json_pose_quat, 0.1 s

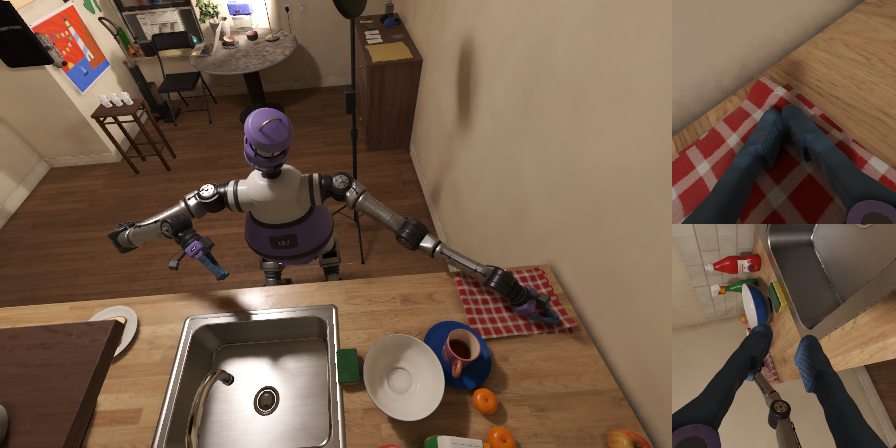R 432 -139 199, 63 64 -44, -51 -8 -85, 22. L 588 893 21, 48 77 -42, 85 -53 0, 0. Camera 925 241 1004, -63 -1 -78, 6 100 -6
{"right": {"position": [0.432, -0.139, 0.199], "rotation": [0.515, -0.724, 0.443, -0.123], "gripper": 0.022}, "left": {"position": [0.588, 0.893, 0.021], "rotation": [0.263, -0.736, -0.408, -0.471], "gripper": 0.000}}

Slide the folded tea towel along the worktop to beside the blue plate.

{"left": {"position": [0.591, 0.891, 0.019]}}
